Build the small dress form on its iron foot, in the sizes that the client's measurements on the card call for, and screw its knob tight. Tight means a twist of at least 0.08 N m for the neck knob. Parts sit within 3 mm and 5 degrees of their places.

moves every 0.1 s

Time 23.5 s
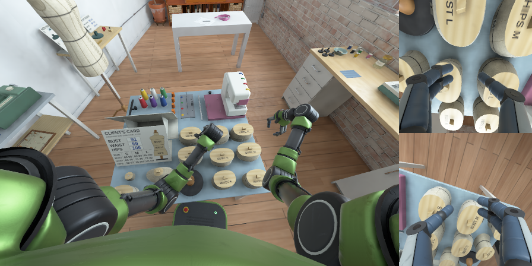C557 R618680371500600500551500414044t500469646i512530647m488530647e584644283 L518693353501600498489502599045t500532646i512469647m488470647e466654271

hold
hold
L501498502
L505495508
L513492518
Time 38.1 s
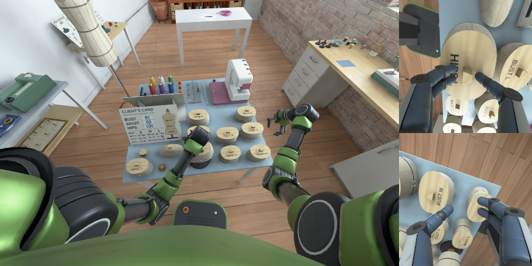C557 R618679371500600500551500414044t500469646i512530647m488530647e584644284 L502688345501600496487504599035t500527645i512475647m488475647e457657262

L499498499t500512501i500494500m500494500
L499494499t500512501
L499487499
L499479499t500501500
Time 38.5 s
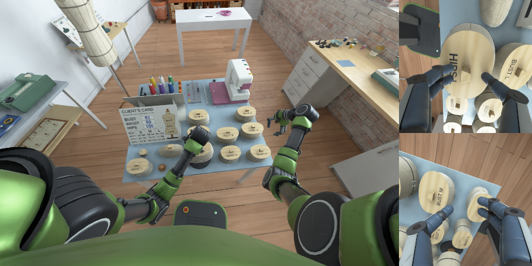C557 R618680371500600500551500414044t500469646i512530647m488530647e584644283 L502686345501600496487504599052t500539646i512470647m488470647e457656262

L503473500t500494500
L511470501t500492500
L526473502
L542482503
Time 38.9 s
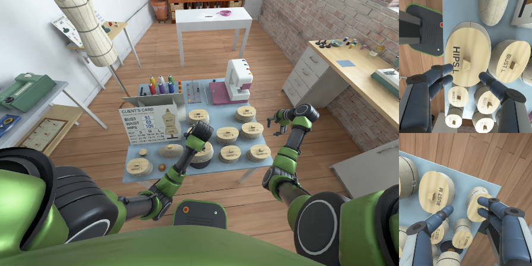C557 R618679371500600500551500414044t500469646i512530647m488530647e584644283 L506677345501600496487504599046t500533646i512470647m488469647e461656266

L556495504501499500500
L563507504
L565517503502499500500
L564524502
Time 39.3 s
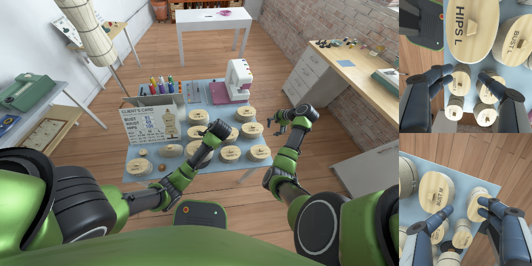C557 R618680371500600500551500414044t500469646i512530647m488530647e584644283 L526678347500600497486503599045t500532646i512470647m488469647e471652273

L562530501502500500500
L559536500502500500500
L553540499
L545542499502499499500
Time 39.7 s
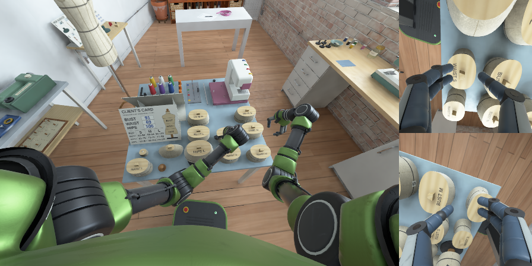C557 R618679371500600500551500414044t500469646i512530647m488530647e584644283 L546689348499600498486501599045t500532646i512470647m488469647e482648278

L532538499
L519531499
L508520499
L502511499
